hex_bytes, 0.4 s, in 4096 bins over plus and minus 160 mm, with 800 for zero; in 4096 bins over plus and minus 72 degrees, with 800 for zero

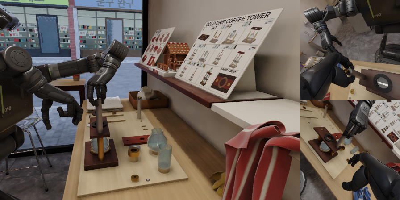R -274 248 592, 0 100 1, 83 0 57, 63, tips 15 8 125, 24 85 126, 6 86 126, -10 40 66, -22 39 59. L -200 227 759, 1 100 0, 57 0 82, 17, tips 14 -29 124, 25 -61 126, 6 -62 125, -10 -42 56, -22 -42 51. Base. Camera 1281, 1 27 96, 100 -2 0

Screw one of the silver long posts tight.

7FD7FD80080080080058A8008008008008008008008008008008008008008008008057F87F7805806A5FF88800800800800800800800800800800800800800800800800800800
